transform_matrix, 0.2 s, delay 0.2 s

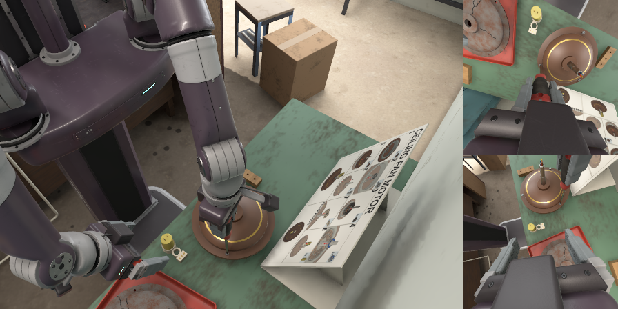R 373 -179 205, 4 58 -82, 100 -7 0, 94. L 463 -42 200, 0 0 -100, -19 98 0, 33. Base. Camera 679 -282 865, -38 47 -80, 78 63 0
right matrix: 0.058 0.998 0.038 0.373 0.815 -0.070 0.575 -0.179 0.576 -0.003 -0.817 0.205; gripper: 0.094
left matrix: -0.981 -0.193 -0.005 0.463 -0.193 0.981 -0.005 -0.042 0.006 -0.004 -1.000 0.200; gripper: 0.033
base: 0.000 0.000 0.000

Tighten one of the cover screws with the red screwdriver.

right matrix: 0.058 0.998 0.038 0.373 0.816 -0.070 0.574 -0.179 0.575 -0.003 -0.818 0.205
left matrix: -0.975 0.222 -0.001 0.463 0.222 0.975 0.000 -0.039 0.000 0.000 -1.000 0.201; gripper: 0.023
